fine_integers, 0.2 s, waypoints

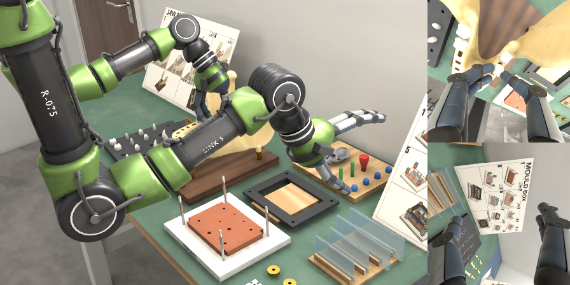R 586 -335 261, 86 -18 -48, 49 -1 87, 126, tips 0 -75 146, 12 74 147, -12 74 147. L 564 117 169, 0 5 -100, 43 -90 -4, 11, tips 0 11 144, 12 -15 146, -12 -18 146. Base. Camera -93 -938 809, 45 74 -49, 82 -57 -10
58631,-33458,26119,16160,14462,7640,12610,0,-7490,14557,1152,7372,14670,-1152,7372,14670,56404,11734,16949,-30187,-6876,-116,1052,0,1090,14432,1152,-1548,14642,-1151,-1796,14635,0,0,0

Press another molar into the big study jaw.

58645,-33438,26115,16203,14545,7682,12610,0,-7483,14560,1152,7360,14675,-1152,7360,14675,56419,11819,15939,-30115,-6873,-140,0,0,280,14101,1152,-567,14294,-1152,-1807,14630,19,-12,0
